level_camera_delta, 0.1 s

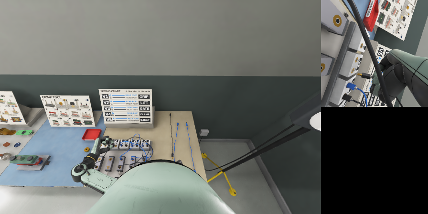R -343 771 343, 71 40 58, -64 1 77, 0, tips 20 48 127, 25 61 131, 8 55 75, -14 52 67. Base. Head 0 49. Camera 903, 0 75 66, 100 0 0

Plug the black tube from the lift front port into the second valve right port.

R500500500500500500501t503511495i503488492m500500500r500500500 B500500500
